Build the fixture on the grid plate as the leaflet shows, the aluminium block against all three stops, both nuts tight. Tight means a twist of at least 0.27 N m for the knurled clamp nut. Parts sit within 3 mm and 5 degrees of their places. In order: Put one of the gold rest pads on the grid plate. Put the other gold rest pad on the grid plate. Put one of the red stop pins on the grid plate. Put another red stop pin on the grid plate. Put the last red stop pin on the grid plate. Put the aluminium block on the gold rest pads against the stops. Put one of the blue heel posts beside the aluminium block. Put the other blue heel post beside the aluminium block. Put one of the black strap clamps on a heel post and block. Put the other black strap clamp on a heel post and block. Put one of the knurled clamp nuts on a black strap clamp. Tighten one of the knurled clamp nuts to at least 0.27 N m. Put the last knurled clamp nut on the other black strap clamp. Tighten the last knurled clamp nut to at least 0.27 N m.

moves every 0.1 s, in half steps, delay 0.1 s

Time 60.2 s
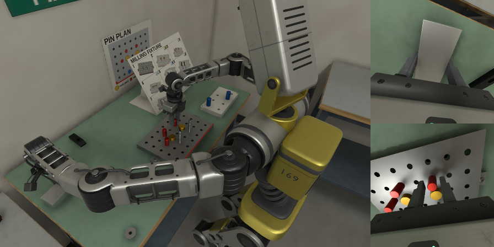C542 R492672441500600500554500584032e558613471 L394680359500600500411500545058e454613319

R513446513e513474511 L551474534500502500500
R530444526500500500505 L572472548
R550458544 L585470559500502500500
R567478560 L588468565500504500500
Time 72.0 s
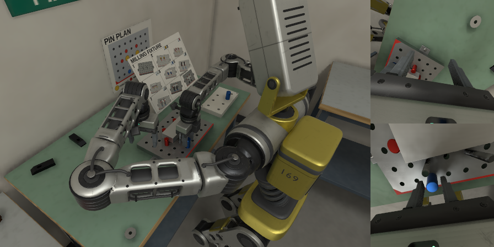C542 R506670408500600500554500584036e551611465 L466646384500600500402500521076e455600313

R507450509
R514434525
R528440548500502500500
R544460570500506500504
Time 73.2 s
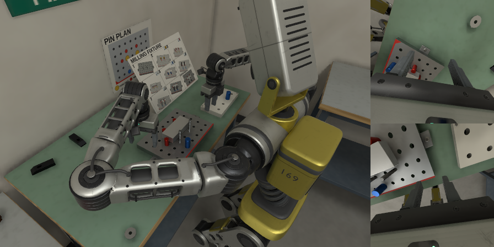C542 R534655451499600500564500576044e594606485 L466646384500600500402500521076e455600313

R558504593500508498500
R558502593500510500500
R558500593502510500500
R558500591502508500503
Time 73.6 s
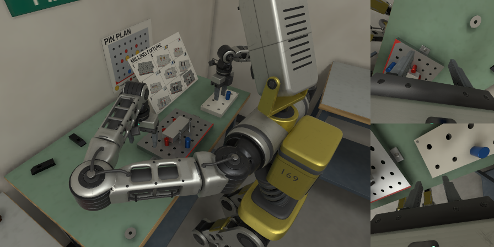C542 R547655471500600499569501572044e616607485 L466646384500600500402500521076e455600313

R556502590500508500500
R554506588500508498495
R544516570502506498500
R530526548
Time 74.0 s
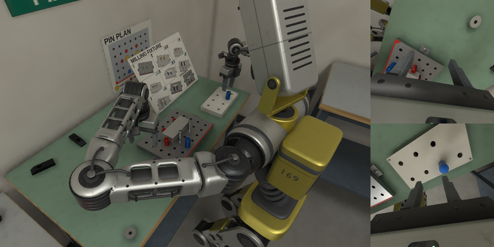C542 R559656491500600499574500568042e629608481 L466646384500600500402500521076e455600313

R516532525
R507534509
R502522502
R500508500
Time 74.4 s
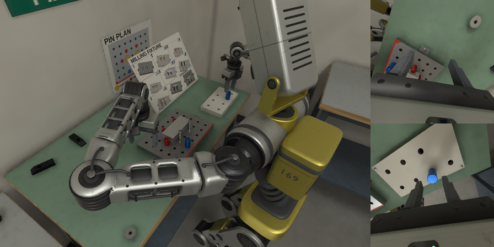C542 R562663495500600500574500567042e632609479 L466646384500600500402500521076e455600313

hold
hold
R498514500
R498528502
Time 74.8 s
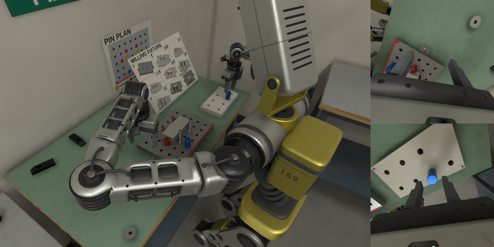C542 R562664495500600500574500567042e632609479 L466646384500600500402500521076e455600313

R500534502
R502530500
R500518500
hold
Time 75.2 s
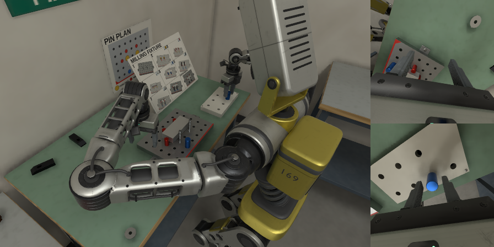C542 R562671496500600500574500567042e632611479 L466646384500600500402500521076e455600313

hold
R500500500500500500460
R500500500500500500460
R500500500500500500460
R500500500500500500490
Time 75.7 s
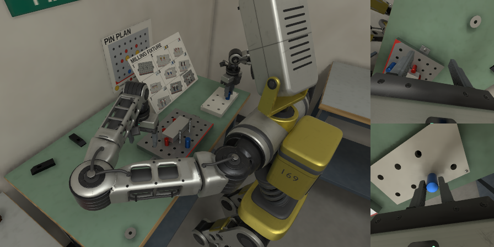C542 R562671496500600500574500567023e632611479 L466646384500600500402500521076e455600313

R500500500500500500490
R500500500500500500490
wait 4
R500482498
R498466498
R493458491
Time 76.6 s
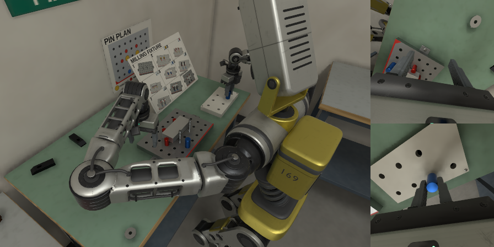C542 R562668496500600500574500567023e632611479 L466646384500600500402500521076e455600313

R484460477e492484505 Le500500502
R470474452500496500500
R456490430500492500500
R447498414498490500500
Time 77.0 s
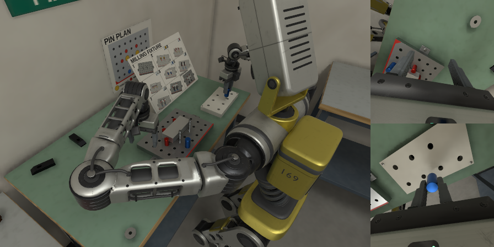C542 R557662488500600501573499569023e630608480 L466646384500600500402500521076e455600313

R442500409498490500500
R440500407500490500500
R440498405500490500500
R442496405498488502500e415494511
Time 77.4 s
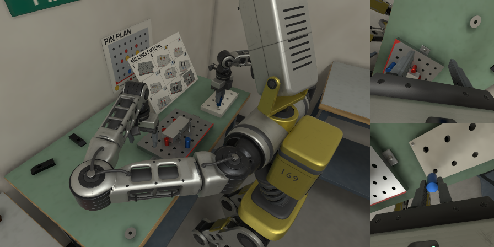C542 R544662468501600501567499574023e616609484 L466646384500600500402500521076e455600313

R442498405498488502500
R442498407500490500500
R442498407500490500500
R442498407500490500500
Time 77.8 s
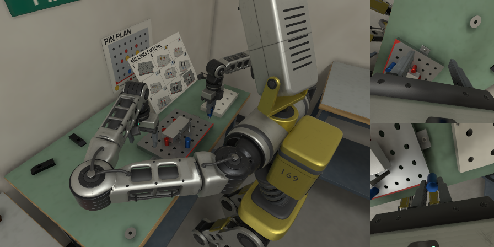C542 R530661445500600500560499580023e589609485 L466646384500600500402500521076e455600313

R442500409498490500500
R449500420498490502500
R458502435e429494470
R475510460500496502500
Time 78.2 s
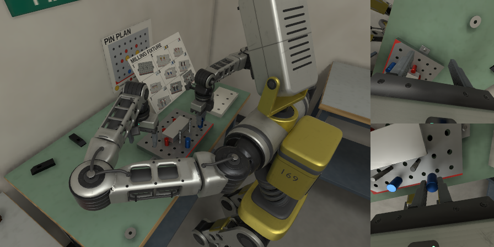C542 R520662429500600500555500584023e573609480 L466646384500600500402500521076e455600313

R489516483500498500500
R498514496
hold
hold
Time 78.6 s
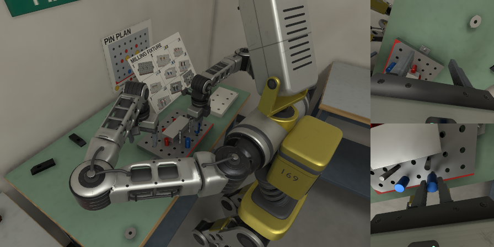C542 R517664425500600500554500584023e567610477 L466646384500600500402500521076e455600313

R500498500
hold
R500502500
R500504502
R500508502
R500510500
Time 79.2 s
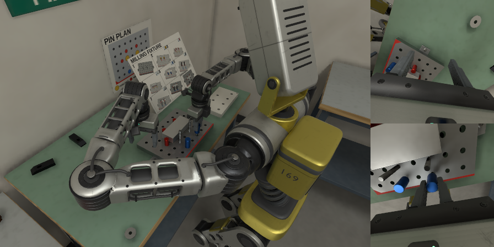C542 R517665425500600500554500584023e567610477 L466646384500600500402500521076e455600313

R502510500
R502510500
R500514500
R500512500
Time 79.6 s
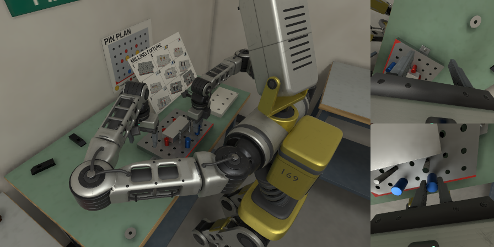C542 R517668425500600500554500584023e567611477 L466646384500600500402500521076e455600313

R500510500
R500510500
R500508500
R500504500
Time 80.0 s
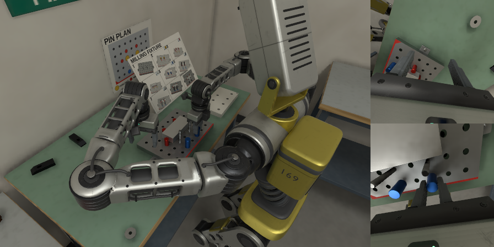C542 R517670425500600500554500584023e567613477 L466646384500600500402500521076e455600313

hold
hold
R500502500500500500514
R500502500500500500513
hold
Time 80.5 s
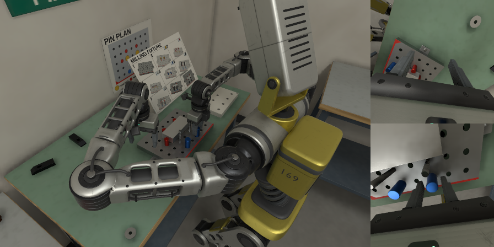C542 R517671425500600500554500584036e567613477 L466646384500600500402500521076e455600313

hold
R500496500
R500482500
R502464502
R511442509
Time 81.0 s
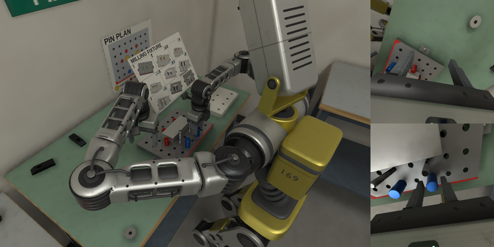C542 R517669425500600500554500584036e567612477 L466646384500600500402500521076e455600313

R522428520500502500500
R537436535500514500500
R550456546500524500500
R563474557500532500500
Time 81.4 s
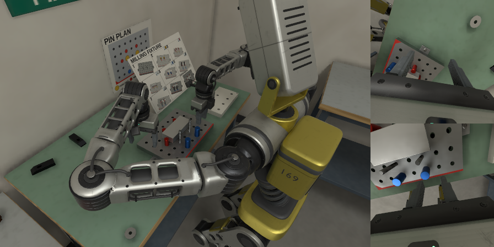C542 R522656429500600500558500582036e573605480 L466646384500600500402500521076e455600313

R572484564500536498500
R574488568500536498500
R576488568500536500500
R576490568500536500500
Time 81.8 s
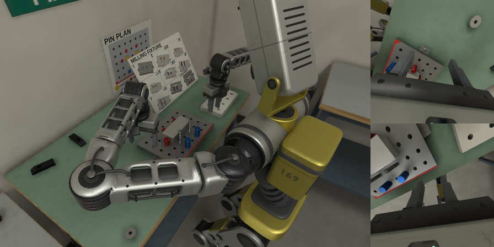C542 R539651445500600500579500562036e602605486 L466646384500600500402500521076e455600313

R574490568500538498500e612498490
R574490568500538498500e609496481
R574488568500536498500
R572488566502534500500
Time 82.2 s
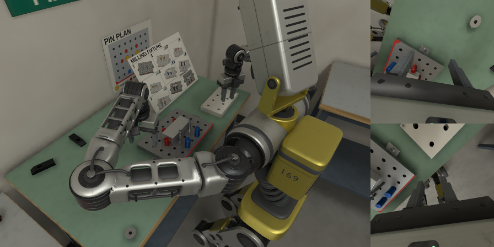C542 R554649458500600500592501540036e621604483 L466646384500600500402500521076e455600313

R563490559502530500500
R548494544500518498500
R530496528500508498500
R513498513
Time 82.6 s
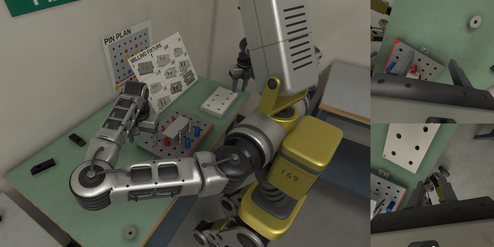C542 R567647470500600500598500520036e638606477 L466646384500600500402500521076e455600313

hold
hold
hold
B500500496
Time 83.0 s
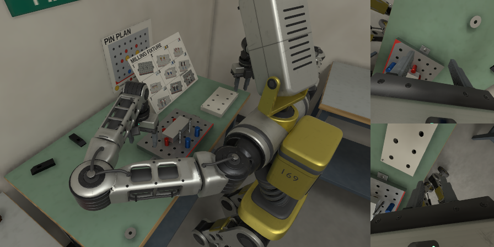C542 R569646472500600500598500519036e640606476 L466646384500600500402500521076e455600313

R500500500 B500500485
B500500471
L502500502 B500500457
R502500500 B500500446
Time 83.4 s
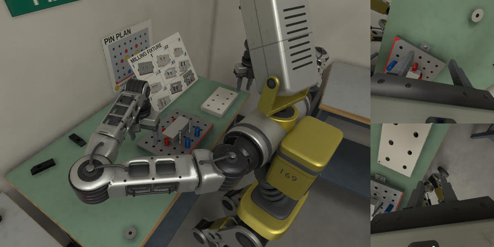C542 R576646472500600500599500513036e649606470 L467646390500600500404500527076e451600323

R502500500 L500500502 B500500437
R502500500 L500500502 B500500431
B500500428
B500500429
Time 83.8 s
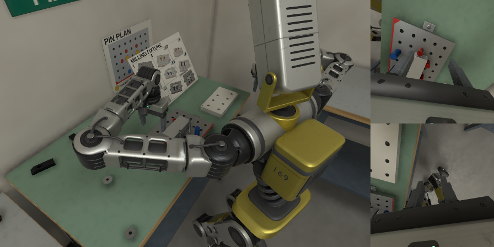C542 R595646470500600500600500496036e664606457 L474646408500600500410500543076e447600342

B500500433
B500500440
B500500449
B500500461
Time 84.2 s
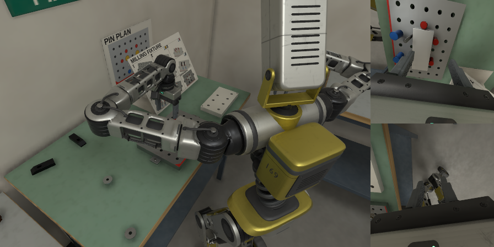C542 R617646463500600500597500476036e682606437 L486646428500600500420500560076e445600369

B500500475
R498500500 L498500498 B500500490
hold
L498500498
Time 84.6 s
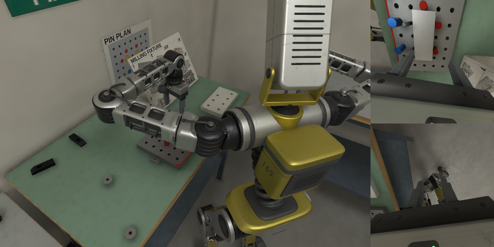C542 R625646459500600500595500468036e688606427 L491646435500600500426500567076e446600379

hold
R500500502
hold
hold
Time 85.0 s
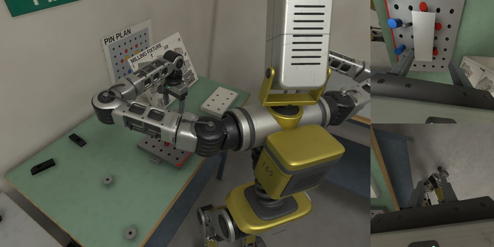C542 R624646460500600500595500468036e687606428 L491646435500600500426500567076e446600379

hold
L486504497
L467508495500498500500
L449512492502486498500
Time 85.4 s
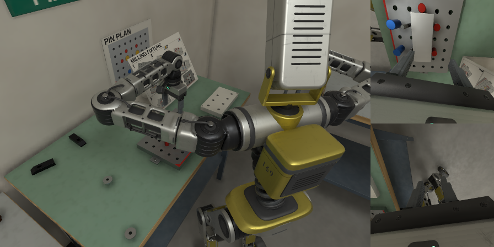C542 R624646460500600500595500468036e687606428 L489647434500600500425500567076e446601378

L435516490504472498496
L425518488506462497500
L419518489506458497491
L417520489506458497500
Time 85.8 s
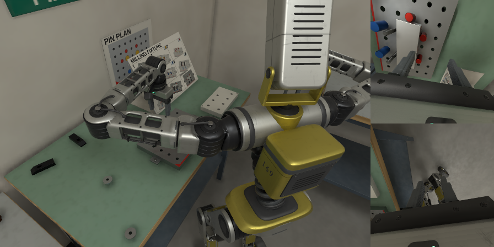C542 R624646460500600500595500468036e687606428 L474650432501600504412499548067e443604367

L417520489506460497496
L417518491506460499500
L417518491506458499496
L417518489506458499500
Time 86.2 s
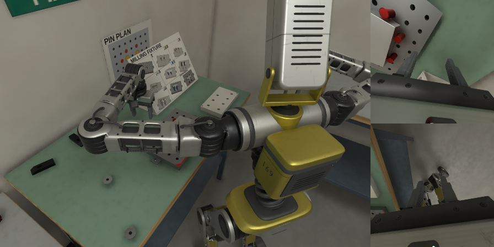C542 R624646460500600500595500468036e687606428 L456655430501600508402500519059e443606356

L417518489506458499496
L415518489506458501500
L415520489506458501496
L417520489508460501500
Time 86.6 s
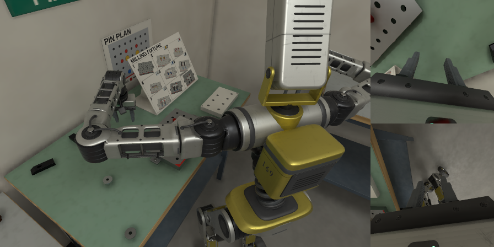C542 R624646460500600500595500468036e687606428 L437659428498599513401500486051e443608349

L417520487506460503497
L417518487506458503500
L417518487506458503500
L415518487506458503500
